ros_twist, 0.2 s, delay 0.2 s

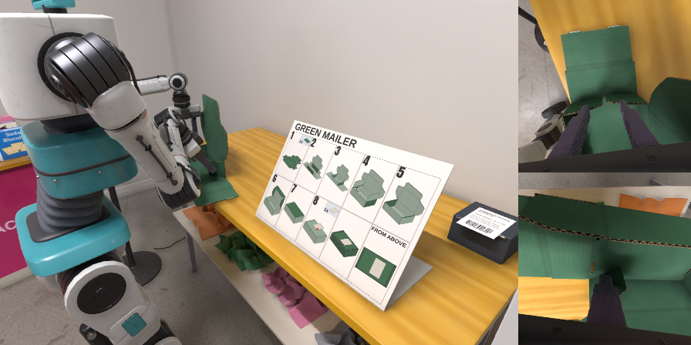R 442 83 825, 56 3 -83, 22 96 19, 0. L 470 294 859, 2 0 -100, 96 -27 2, 53. Base. Camera -77 -778 1264, 60 68 -42, 74 -67 -3

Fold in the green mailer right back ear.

right_twist: {linear: {x: 0.006, y: -0.001, z: 0.000}, angular: {x: 0.00, y: 0.00, z: 0.00}}
right_gripper: {position: 0.000}
left_twist: {linear: {x: 0.000, y: 0.000, z: 0.000}, angular: {x: 0.00, y: 0.00, z: 0.00}}
left_gripper: {position: 0.054}
cmd_vel: {linear: {x: 0.000, y: 0.000}, angular: {z: 0.00}}
